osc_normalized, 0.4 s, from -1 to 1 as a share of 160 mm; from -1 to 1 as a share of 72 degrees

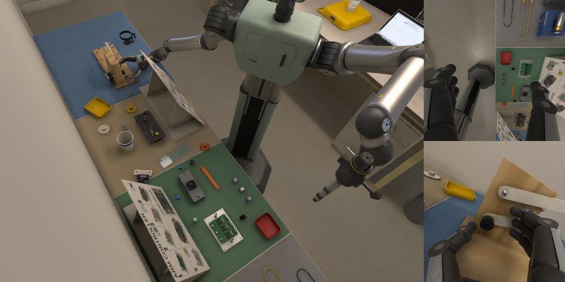R 91 -761 933, 81 -58 -7, -45 -71 54, 62, tips 0 -41 144, 23 35 147, 0 39 146, -23 35 147. L 559 363 1327, 0 0 -100, 77 -63 0, 126, tips 0 76 145, 23 -74 147, 0 -74 147, -23 -74 147. Base. Camera 1077 73 2160, -52 -14 -84, -38 92 8

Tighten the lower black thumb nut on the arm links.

[-0.002, 0.005, 0.006, -0.094, 0.003, -0.064, 0.05, 0.000, 0.019, 0.010, 0.000, 0.000, 0.000, 0.000, -0.019, 0.000, 0.000, 0.000, 0.000, 0.002, 0.003, -0.002, 0.000, 0.000, 0.000, -1.00, 0.000, 0.000, 0.000, 0.000, 0.000, 0.000, 0.000, 0.000, 0.000, 0.000, 0.000, 0.000, 0.000, 0.000, 0.000]
